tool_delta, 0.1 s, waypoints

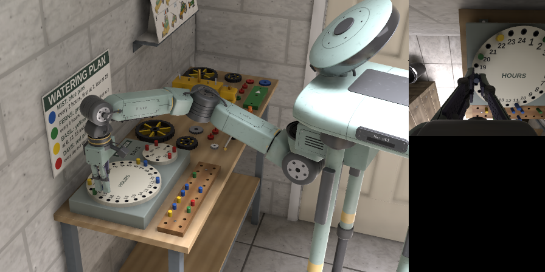R -277 930 1293, 1 100 0, 31 0 95, 10. Base. Camera 1045, 1 51 86, 100 -2 0

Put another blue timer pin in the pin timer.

R515500513500501500490 B500501500
